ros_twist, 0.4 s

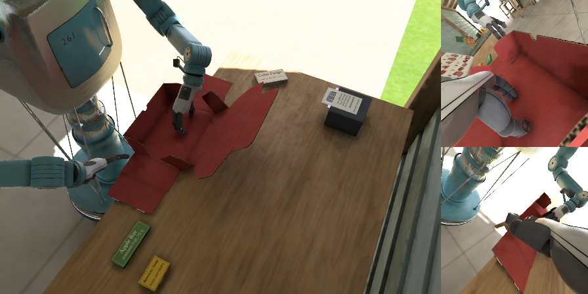R 367 -288 831, 29 -5 -96, -12 99 -8, 47, tips 61 86 75, 27 143 97, 5 153 102. L 430 40 797, 7 -1 -100, -2 100 -1, 55, tips 14 -13 124, 21 -83 125, 4 -84 125. Base. Camera 857 -576 1689, -26 52 -81, 90 43 0

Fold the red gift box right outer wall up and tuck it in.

right_twist: {linear: {x: -0.056, y: -0.024, z: -0.017}, angular: {x: 0.10, y: 0.38, z: -0.33}}
right_gripper: {position: 0.048}
right_thumb: {thumb_x: 0.003, thumb_y: -0.002, thumb_z: 0.003}
right_index: {index_x: 0.000, index_y: 0.000, index_z: 0.000}
right_middle: {middle_x: 0.000, middle_y: 0.000, middle_z: 0.000}
left_twist: {linear: {x: 0.000, y: 0.000, z: 0.000}, angular: {x: 0.00, y: 0.00, z: 0.00}}
left_gripper: {position: 0.057}
left_thumb: {thumb_x: 0.000, thumb_y: 0.000, thumb_z: 0.000}
left_index: {index_x: 0.000, index_y: 0.000, index_z: 0.000}
left_middle: {middle_x: 0.000, middle_y: 0.000, middle_z: 0.000}
cmd_vel: {linear: {x: 0.000, y: 0.000}, angular: {z: 0.000}}
